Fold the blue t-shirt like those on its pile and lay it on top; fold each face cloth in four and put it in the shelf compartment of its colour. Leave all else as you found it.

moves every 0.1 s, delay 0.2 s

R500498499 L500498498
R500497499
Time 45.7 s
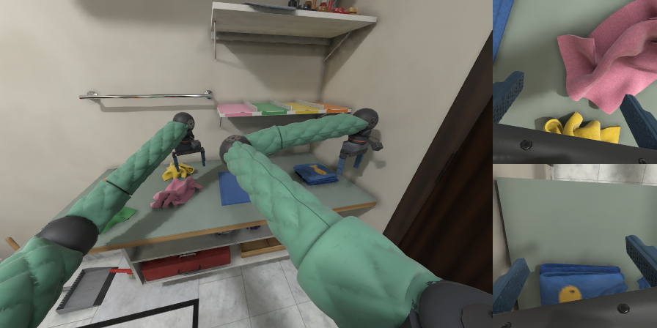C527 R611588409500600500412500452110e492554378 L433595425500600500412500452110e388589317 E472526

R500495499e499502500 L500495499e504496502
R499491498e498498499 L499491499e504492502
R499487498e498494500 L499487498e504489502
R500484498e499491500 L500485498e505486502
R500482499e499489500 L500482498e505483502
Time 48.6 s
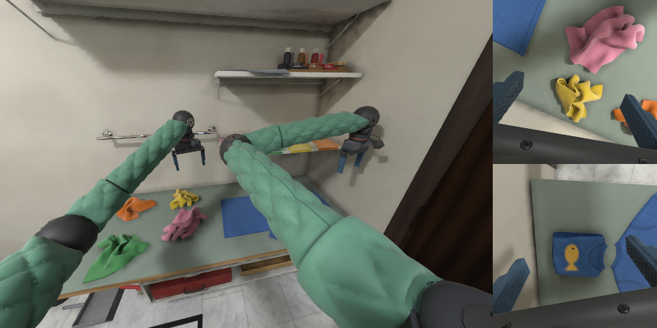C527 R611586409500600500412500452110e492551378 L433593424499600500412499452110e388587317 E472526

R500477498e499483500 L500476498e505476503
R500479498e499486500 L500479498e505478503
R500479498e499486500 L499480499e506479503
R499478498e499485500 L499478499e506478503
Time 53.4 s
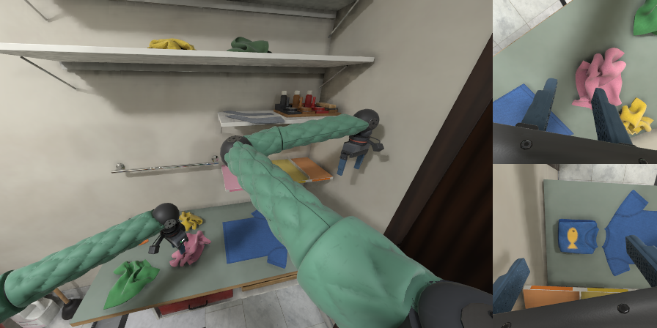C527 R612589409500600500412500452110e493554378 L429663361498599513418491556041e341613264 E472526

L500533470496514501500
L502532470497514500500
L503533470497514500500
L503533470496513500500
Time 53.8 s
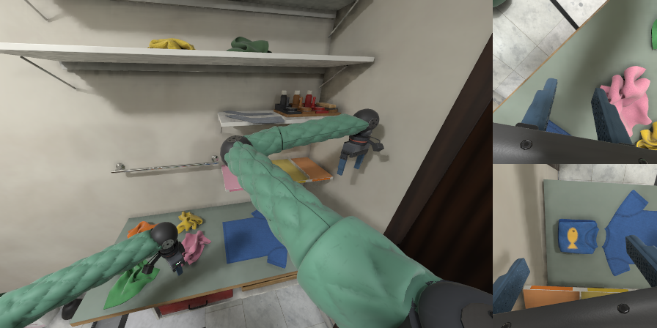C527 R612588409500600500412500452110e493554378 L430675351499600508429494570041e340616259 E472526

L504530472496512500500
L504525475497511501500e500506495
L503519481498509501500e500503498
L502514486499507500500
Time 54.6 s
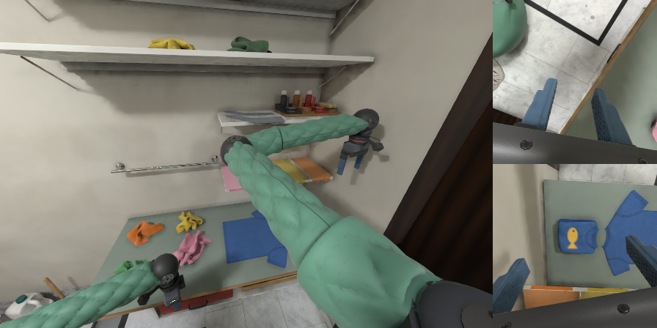C527 R612588409500600500412500452110e493554378 L433696333500600501452499588041e339622251 E472526

hold
hold
L499498498
hold
L500498498
L500498498
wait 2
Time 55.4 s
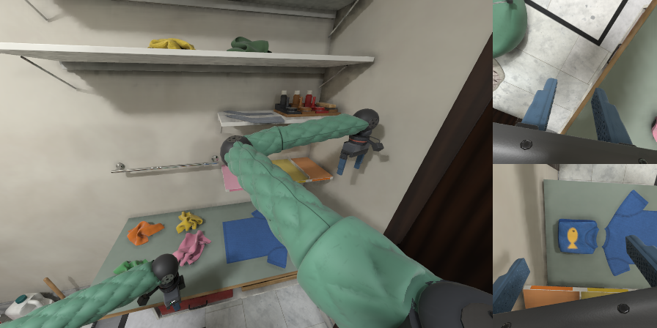C527 R612588409500600500412500452110e493554378 L432696333500600501452499588041e338621251 E472526

R499501499
R497507500500498500500
R495515501500496500500e492521497
R493524502501494500500e491533496
R491532502501492500500e489540494
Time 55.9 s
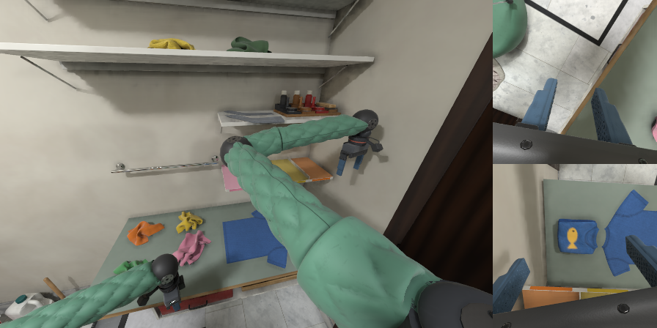C527 R611590410500600499413500452110e493555378 L432695333500600501452499588041e338621251 E472526

R490540501500491500500e491545493
R491543499500490500500e491547491
R492545497500490500500e490548489
R492543496500490500500e490547487
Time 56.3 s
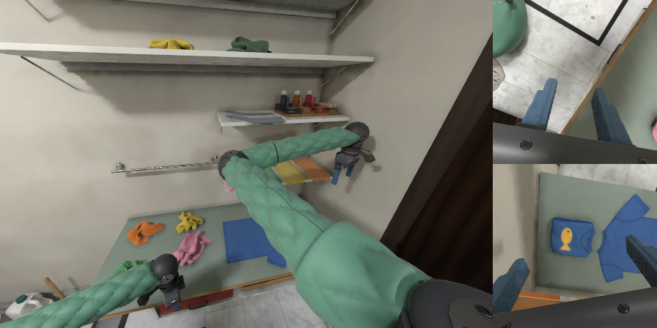C527 R608606411500600500419500441110e490574376 L432696333500600501452499588041e338622251 E472526

R492541495500491500500e492546486
R494536494500492500500e494540487
R496529494500494500500e496532489
R497520495500496500500e496523491
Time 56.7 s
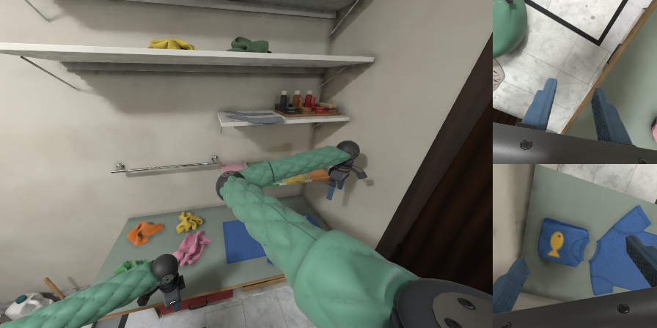C527 R604624410500600500428500431110e488592371 L432696333500600501452499588041e338622251 E472526

R498510496501497500500e497513494
hold
R500499498500500500500
hold
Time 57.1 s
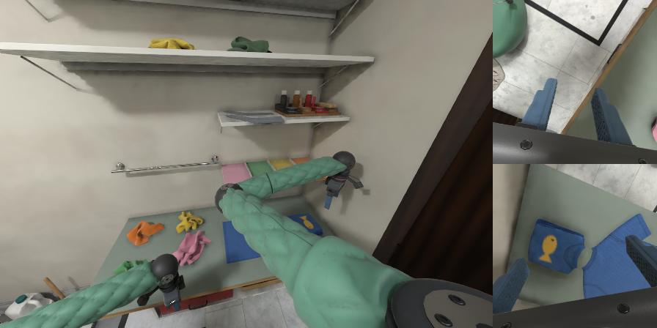C527 R603632409500600500433500426110e487598369 L432695333500600501452499588041e338621251 E472526

hold
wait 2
R501498498
R501497497
hold
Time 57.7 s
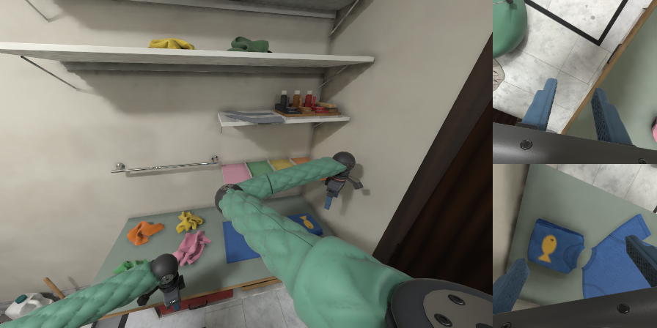C527 R603632409500600500432500427110e487598369 L432695333500600501452499588041e338621251 E472526

hold
hold
B500503500
B500513500
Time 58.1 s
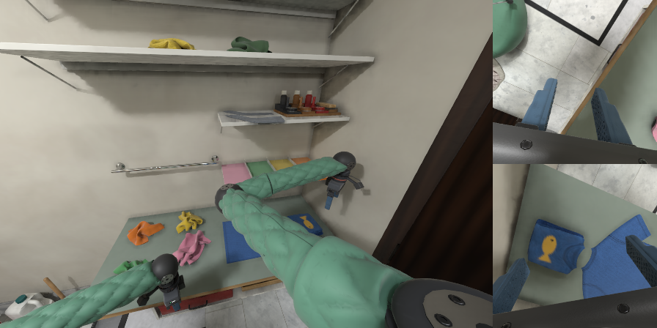C527 R603631408500600500432500427110e487597369 L432695333500600501452499588041e338621251 E472526

B500526500
B500538499
B500547499
B500553500
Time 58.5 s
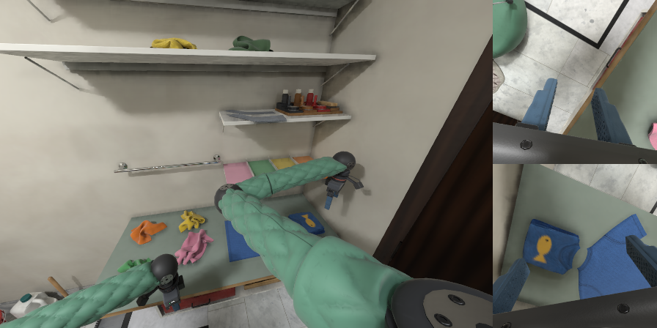C527 R601632407500600499432500427110e483597367 L430695332500600501452499588041e335621249 E472526

B500553500
B500548500
B500541500
R505502501500500501500 B500529500
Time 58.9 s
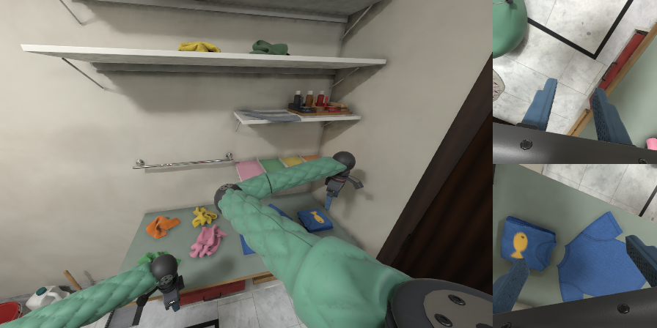C527 R604630409501600500432500427110e489597370 L433696334500600501452499588041e340621252 E472526

B500515501
hold
hold
hold
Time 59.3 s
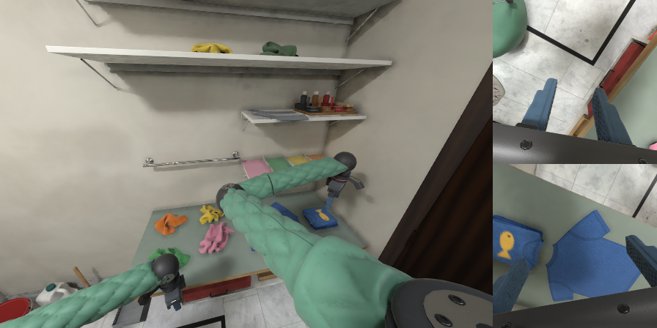C527 R605631409500600500432500427110e489597371 L434695334500600501452499588041e340622253 E472526

hold
hold
hold
hold
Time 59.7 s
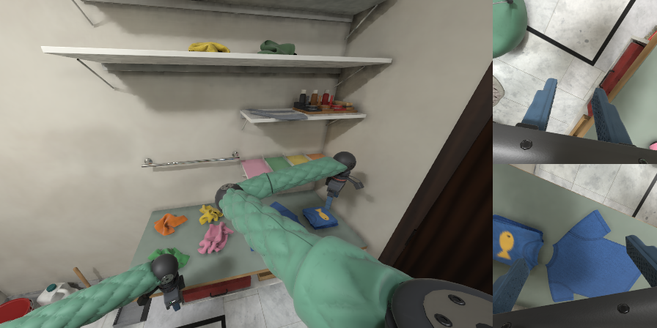C527 R603632408500600500432500427110e486597369 L432695333500600501452499588041e338621251 E472526

hold
hold
hold
hold
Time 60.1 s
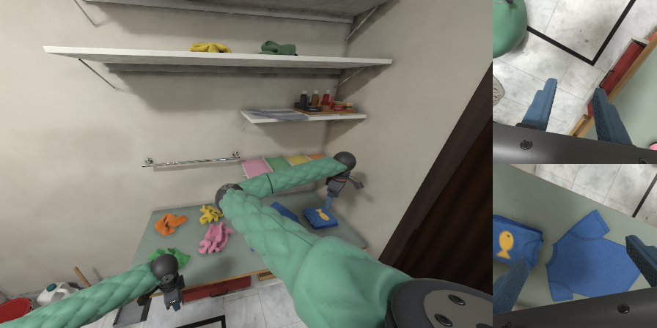C527 R603631408500600500432500427110e487597369 L433695333500600501452499588041e339621251 E472526

R501498497500500499500
R503497496499499497500
R505496495499499496500
R507496495499499495500
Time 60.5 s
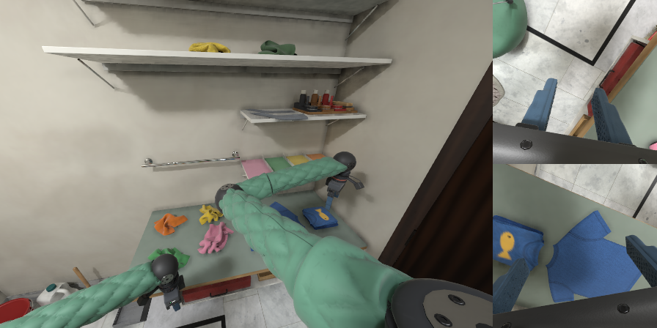C527 R604631408501600499432500426110e487597369 L432695333500600501452499588041e338621251 E472526

R509495494498498494500
R510495493497498493500
R512494493497498492500
R513492492497497491500
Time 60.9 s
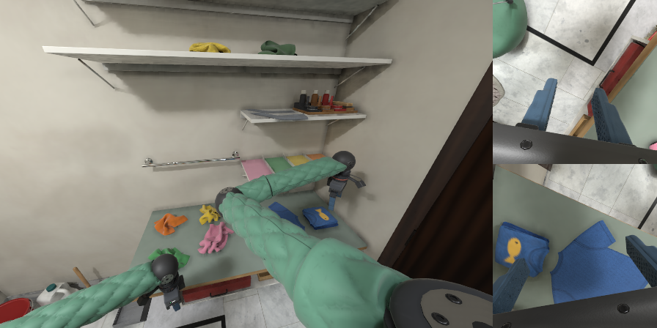C527 R607630406510599496434504425110e487602368 L432695333500600501452499588041e338621251 E472526

R514490491496496489500
R514489490495496488500
R514487490495496487500
R515486489494496486500
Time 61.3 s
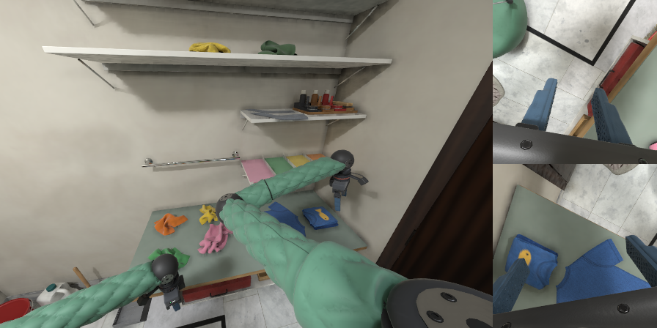C527 R613627403525596492439509421110e487608365 L432695333500600501452499588041e338621251 E472526

R515484489494495485500
R515482489493495484500
R513480490493494484500
R513478491492494483500
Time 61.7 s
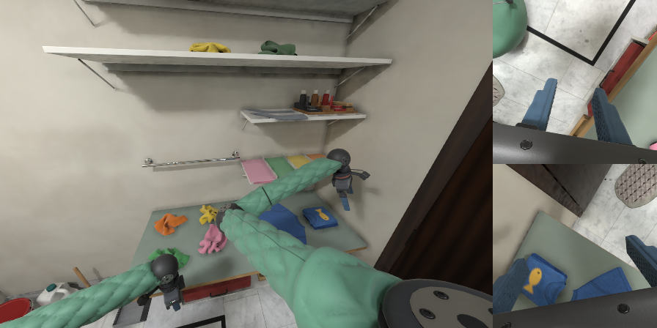C527 R618621399543590487446514417110e488615362 L432695333500600501452499588041e338621251 E472526

R512475491491493482500e504532482
R511474492491493482500e506533481
R510473494491493481500
R510473496491493480500
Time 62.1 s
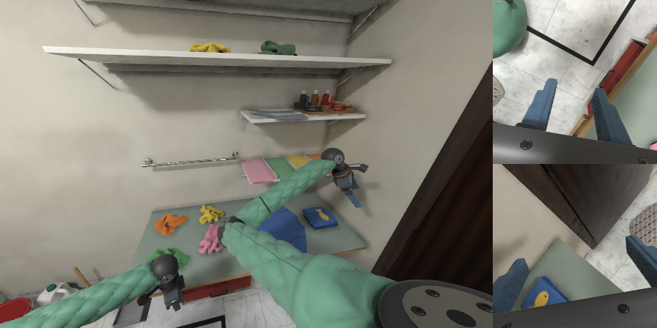C527 R623612396565574483458515411110e489626357 L432695333500600501452499588041e338621251 E472526

R509472498490492480500
R508471500490491480500
R508471503489490478500
R507472506489490478500
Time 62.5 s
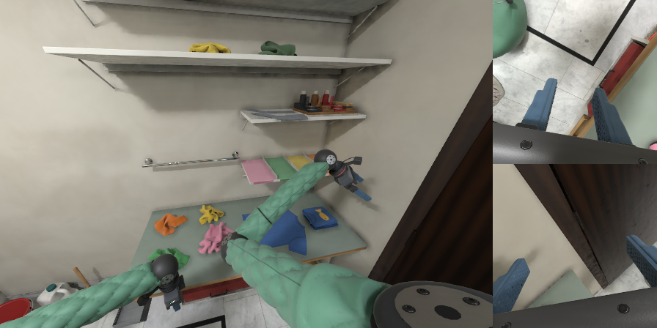C527 R627601395584551482472513405110e492639349 L432696333500600501452499588041e338621251 E472526

R506473508489489478500
R505474511489489478500
R503474515489488477500
R500475518489488476500
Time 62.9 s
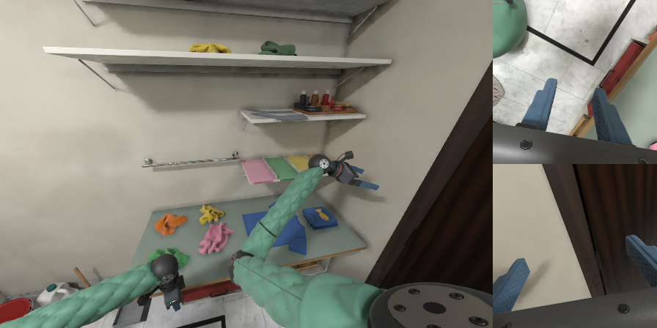C527 R629590399597520491490504401110e499653340 L432696333500600501452499588041e338621251 E472526

R496477519488487476500e530533473
R492480521487487476500e530531473
R486481522487487476500e532530471
R481484524487486475500e536529469
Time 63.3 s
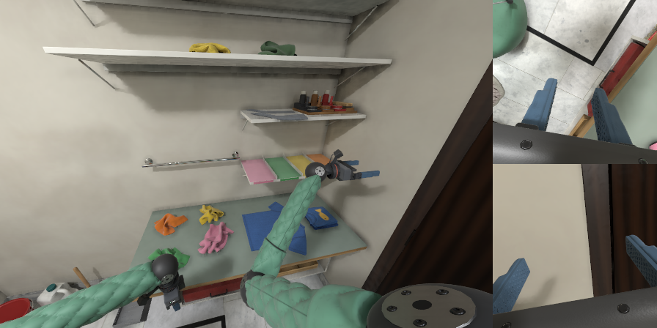C527 R628581406599487507506488401110e511666330 L432695333500600501452499588041e338621252 E472526

R476488525487486475500e537527468
R470493525486486474500e538526466
R465497524486486474500
R460502524486486474500
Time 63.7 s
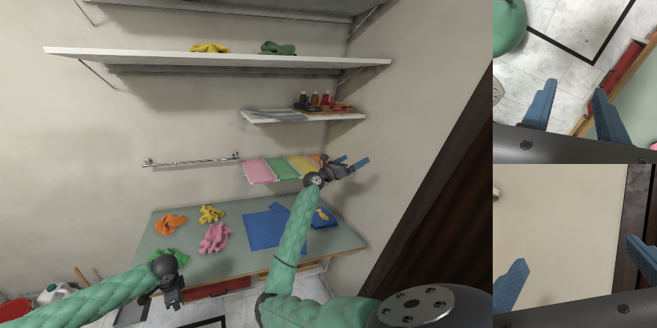C527 R619575417585457530516466407110e524678318 L432695333500600501452499588041e338621252 E472526

R456507523485486473500
R453511521485486472500
R450514518485486470500e546514468
R446517516484487466500e550511469
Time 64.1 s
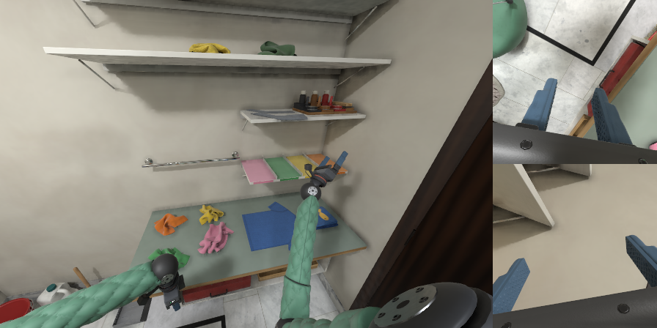C527 R602577427557439555514442420110e539687304 L432696334500600501452499588041e338621252 E472526

R443518513484489460500e556507472
R441521509485491454500e565502476
R444524506487492450500e569498482
R447527503489494447500e571493488
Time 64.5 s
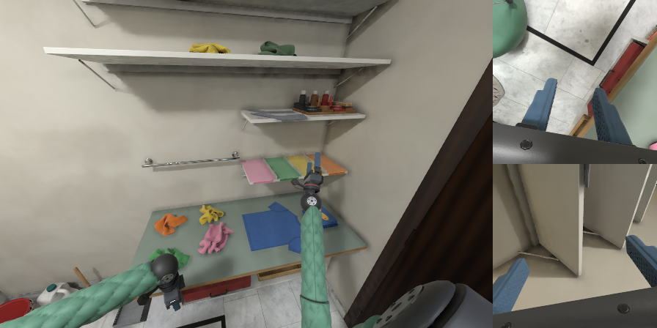C527 R576586434507436577485423438110e563692288 L432695334500600501452499588041e338621252 E472526

R453530500491495446500e568488494
R459534497493494448500e562485498
R463538495495493449500e558482502
R463544492497491449500e553481505
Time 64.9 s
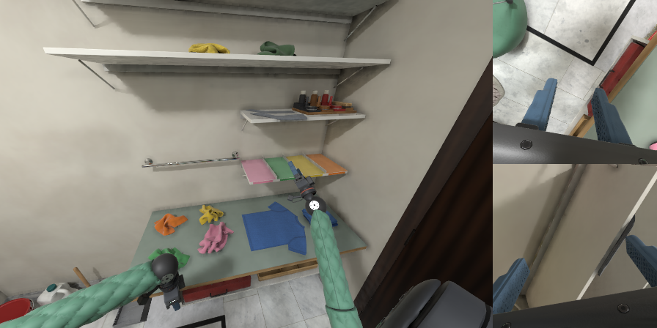C527 R557597435465456583442441444110e583690284 L432695334500600501452499588041e338621252 E472526

R463549489497489451500e546481508
R461554486496487454500e538481512
R459554484495485458500e528483517
R454555480495482462500e518486522
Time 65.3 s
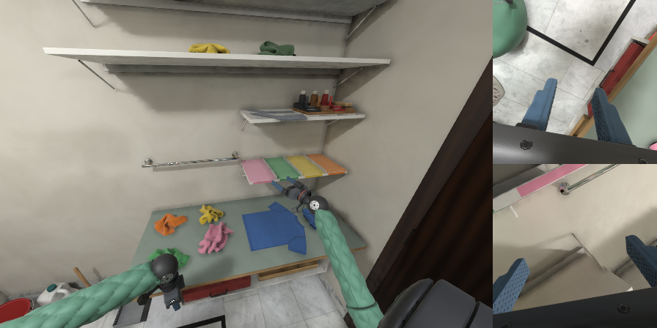C527 R539620431435501576424493435110e608682284 L432695334500600501452499588041e337621252 E472526

R449554476494480466500e509489526
R447551473493480470500e501492528
R448548470493480472500e496493530
R453545468493481474500e493494530
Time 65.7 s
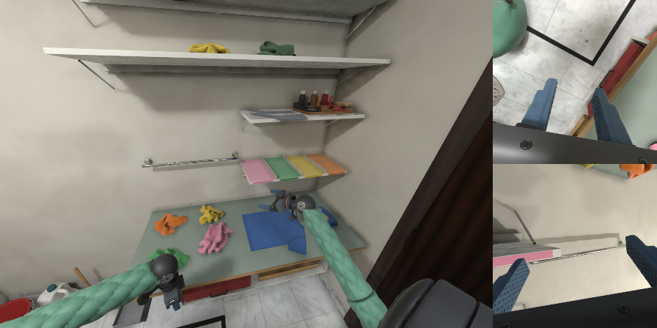C527 R519644422428541555448521417110e612677292 L432696334500600501452499588041e337621252 E472526

R460542466493481475500e492495529
R467539465494481476500e491495528
R474535466495482477500e491495526
R480533468496483478500e491494525
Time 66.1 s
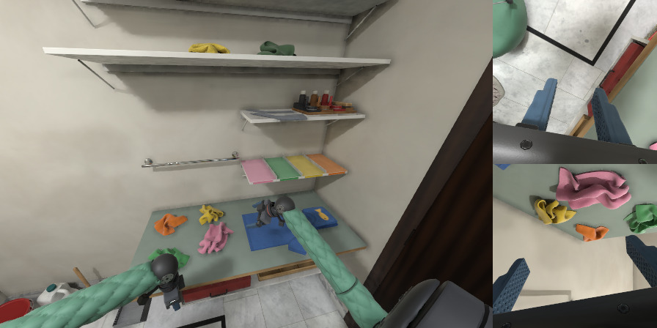C527 R504660410434567535477526406110e611676299 L432696334500600501452499588041e338621252 E472526

R486528471496485480500e491494523
R490526471496486480500e490495522
R494522473496487481500e490495521
R497519475497487482500e491495519
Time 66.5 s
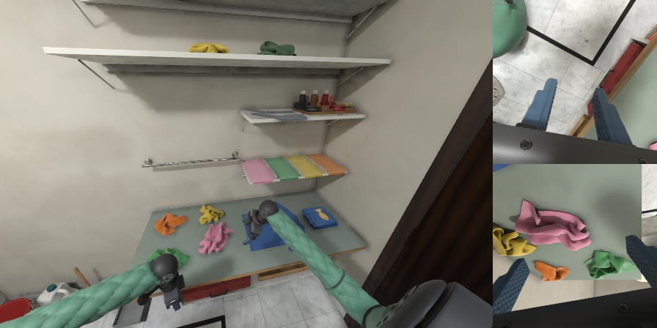C527 R496675396455588515510522403110e608673309 L432695334500600501452499588041e338621252 E472526

R499516478497488484500e492495518
R501514480497489485500e492496516
R502511482498491486500e492497515
R503509484498492487500e492497513
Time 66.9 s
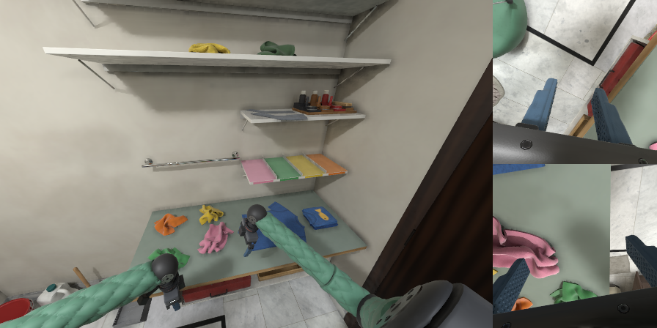C527 R495683387475597506531513406110e607671315 L432696334500600501452499588041e338621252 E472526

R504507486498493489500e493497512
R504505488498494491500e494497510
R504504490499495492500e494498509
R503502492499496493500e493498508
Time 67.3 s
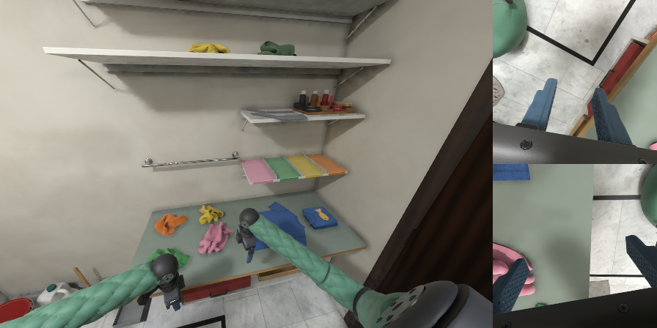C527 R497687382490599502542506409110e606670318 L432695334500600501452499588041e338621252 E472526

R502502493499497494500e494499507
R502501495500498496500e495499506
R501500496500498498500e496500504
hold
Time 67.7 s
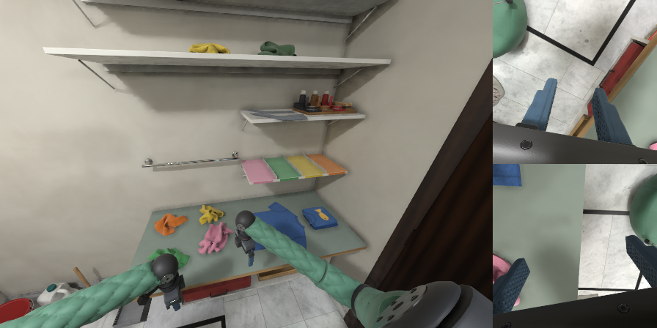C527 R498689379499600500547501412110e605669321 L432696334500600501452499588041e338621252 E472526

hold
R500499499
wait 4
R499499499
hold
hold
hold
B502499499
